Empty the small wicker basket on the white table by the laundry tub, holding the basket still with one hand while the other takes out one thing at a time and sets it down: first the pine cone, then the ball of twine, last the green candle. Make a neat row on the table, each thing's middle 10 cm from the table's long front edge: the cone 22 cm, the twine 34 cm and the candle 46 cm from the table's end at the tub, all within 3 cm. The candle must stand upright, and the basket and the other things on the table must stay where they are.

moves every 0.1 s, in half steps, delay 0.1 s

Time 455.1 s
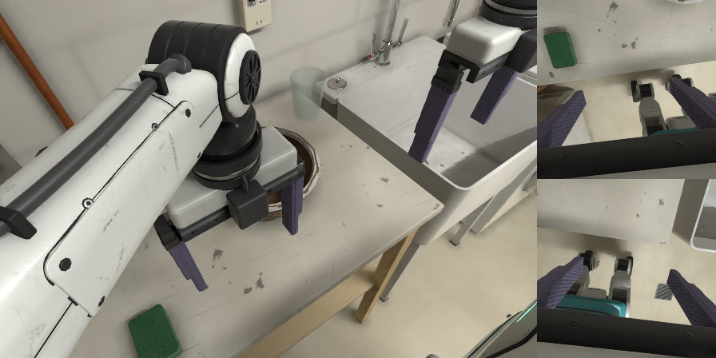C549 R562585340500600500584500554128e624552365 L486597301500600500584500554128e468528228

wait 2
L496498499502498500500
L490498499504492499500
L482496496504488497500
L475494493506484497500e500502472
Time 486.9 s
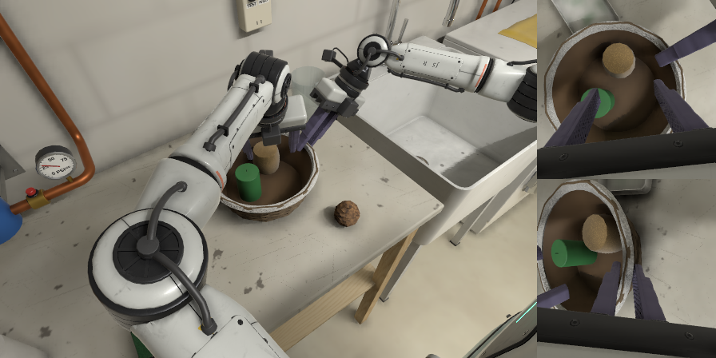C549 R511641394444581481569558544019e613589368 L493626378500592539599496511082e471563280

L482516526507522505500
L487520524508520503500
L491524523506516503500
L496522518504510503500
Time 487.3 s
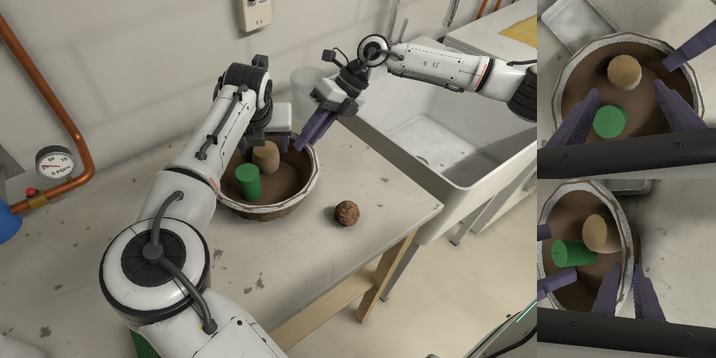C549 R511641394444581481569558544019e613589368 L489630384504590544600499494082e471568281

L499516510
L499508504
L500502502
hold
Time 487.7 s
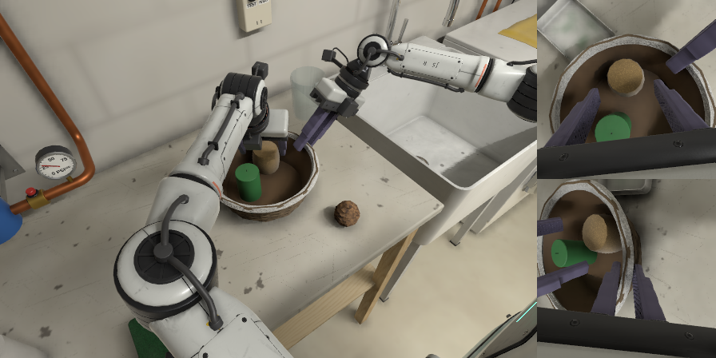C549 R511641394444581481569558544019e613589368 L488634387505589545599500489082e472571283

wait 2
L500502502
L499506504
L501510504
L501510504
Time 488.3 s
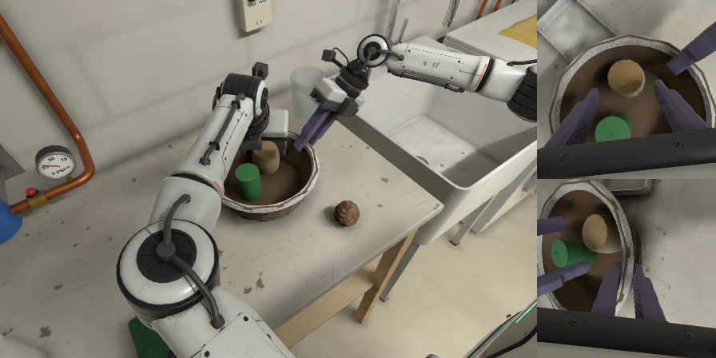C549 R511641394444581481569558544019e613589368 L488634387505589545599500489082e472572283

L501510504500502500500
L501510504
L501510504
L501510504
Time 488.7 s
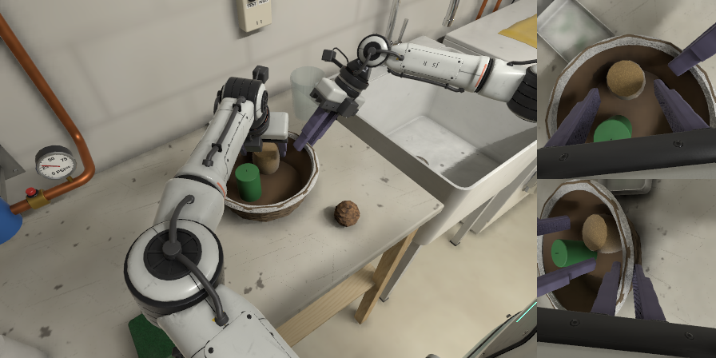C549 R511641394444581481569558544019e613589368 L489637388505589545599500489082e473573284

L501510506
L499508506
L499508504e505498507
L501510504
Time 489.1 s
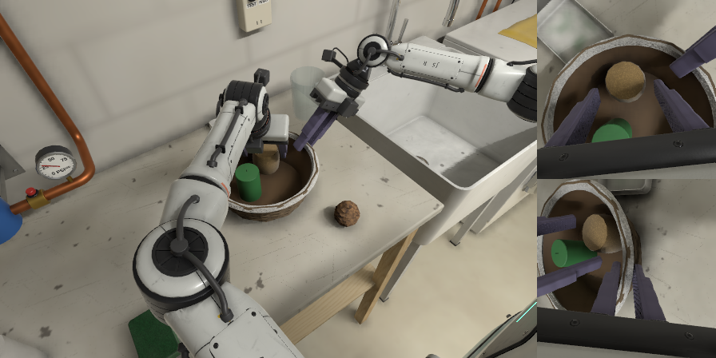C549 R511641394444581481569558544019e613589368 L489639389505589545599500489082e474574285

L501510506
L501512504
L501510504
L499508504
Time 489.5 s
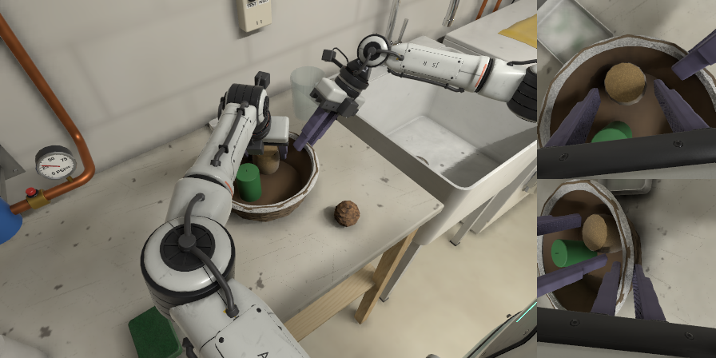C549 R511641394444581481569558544019e613589368 L489642391505589545599500489082e476575286

L499508506
L501510506
L501510506
L499510504
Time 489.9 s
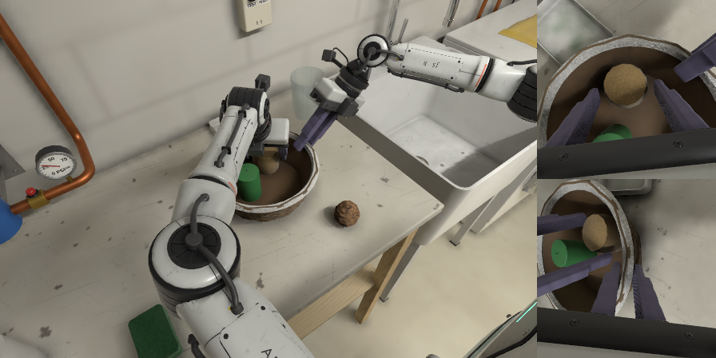C549 R511641394444581481569558544019e613589368 L489643392505589545599500489082e476576287

L499510504
L499510504
L501508504
L501508504
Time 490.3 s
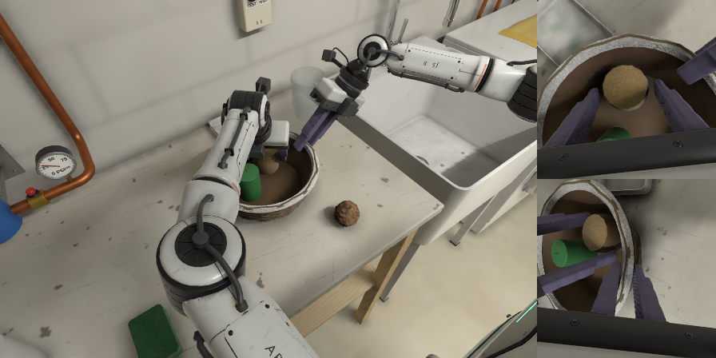C549 R511641394444581481569558544019e613589368 L489646393505589545599500489082e478578288

L501510506
L501510506
L501510504
L499510504
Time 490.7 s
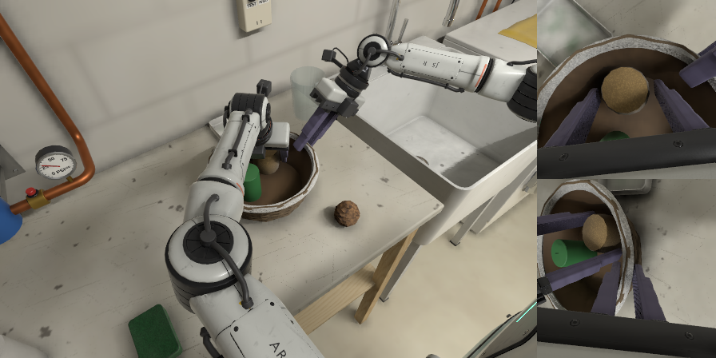C549 R511641394444581481569558544019e613589368 L490648394505589545599500489082e479580289

L499510504
L501508504
L501506504
hold
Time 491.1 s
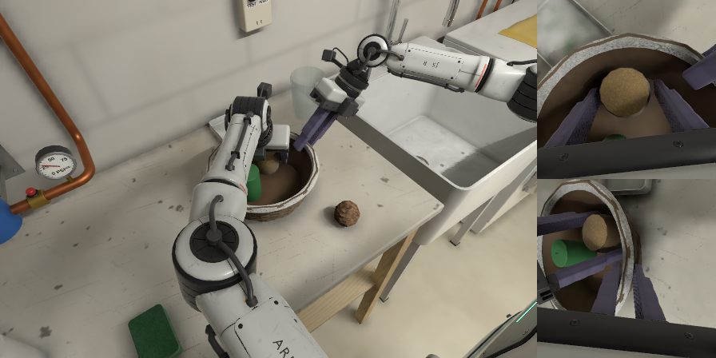C549 R511641394444581481569558544019e613589368 L490650395505589545599500489082e480581290

hold
L500500500500500500495
hold
hold
L500500500500500500495
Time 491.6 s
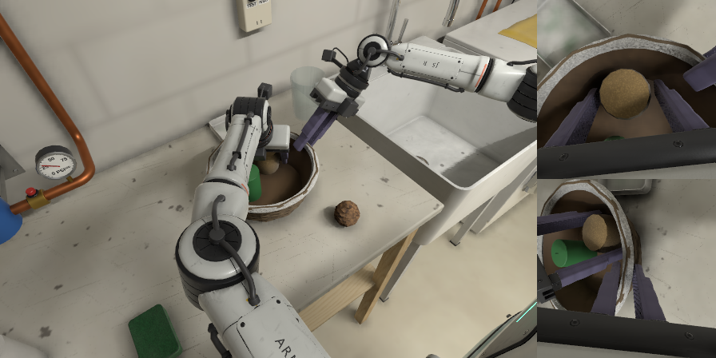C549 R511641394444581481569558544019e613589368 L490650395505589545599500489077e481581291

hold
L500500500500500500495
hold
L500500500500500500495
